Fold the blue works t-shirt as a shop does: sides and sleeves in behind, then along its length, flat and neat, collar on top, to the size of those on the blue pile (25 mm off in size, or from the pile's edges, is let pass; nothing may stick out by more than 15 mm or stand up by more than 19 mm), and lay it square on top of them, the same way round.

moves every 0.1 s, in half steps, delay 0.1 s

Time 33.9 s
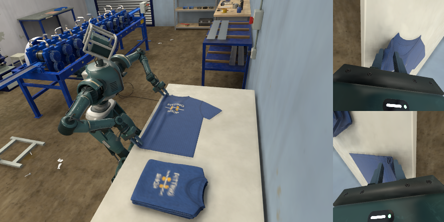C535 R439750507559579483424562522028e354675473 L483750657559579483576438478028e426678731

R494498492 L501498512
R488498482 L500498522
R484498472 L500498532
R481498469 L500496536
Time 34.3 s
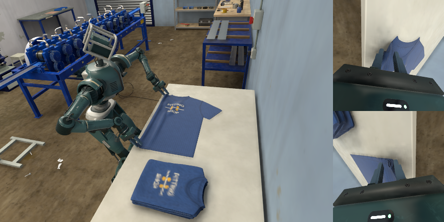C535 R438749505559579483424562522028e351674473 L483750660559579483576438478028e424677732

R480496467 L500496539
R480494467501500502503 L501496538501500502503
R491488480503502508500 L506488523503500508500
R505480494505500514504 L508478504503500515505
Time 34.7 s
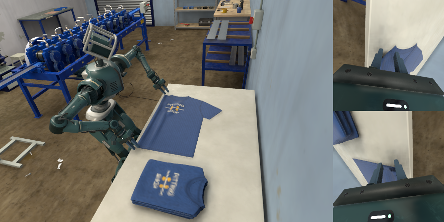C535 R434748498558580483424561522031e341674476 L483749668558580484577440478031e417672735

R513472501504500519500 L511472495505500518500
R514466503506500523506 L510466490506500523505
R514462503508500526500 L512462489508500526500
R517460503509500528505 L512460489509500528506
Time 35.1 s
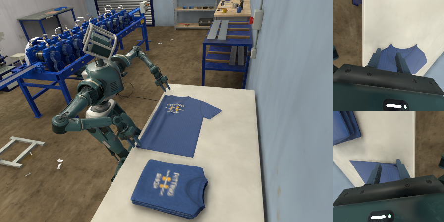C535 R436741498546588486416548525041e344673475 L486742667546588487585452476041e419672734

R518458505509500530500 L512456489507500529500
R515456504509500530506 L512454489507500529505
R515454504509500528500 L512454489509500530500
R517454503509500528504 L511456488507500529505
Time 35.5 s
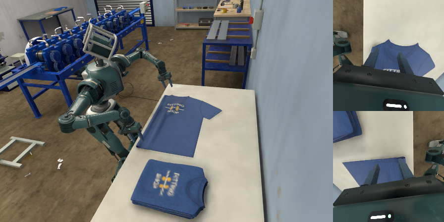C535 R440732498525597492407526527052e356671473 L489732665526596493593473473052e428675730

R516458502508500526500 L512458489508500526500
R512462504507500524503 L510462490507498524503
R509466503506500520500 L509466492506498520500
R508472502504500517500 L505474494506500515500
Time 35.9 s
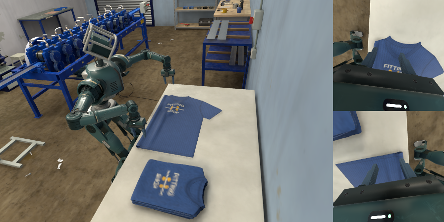C535 R443723499506600498404506528060e368667473 L491723663506600498596494473060e440677723

R506484501502500511500 L503484498504500509500
R503496501
L500500500
hold
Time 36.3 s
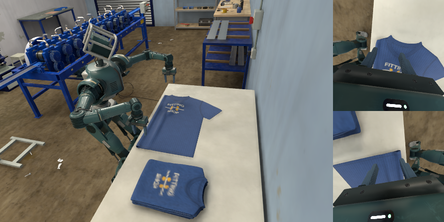C535 R444720499500600500404500528060e373665473 L492720663500600500596500472060e444677719

hold
hold
R500502500
hold
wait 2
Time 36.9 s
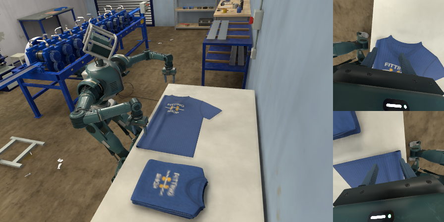C535 R444720499500600500404500528060e373665473 L492720663500600500596500472060e444677719

B504500500
B516500500
R502502499 B532500500
B542500500
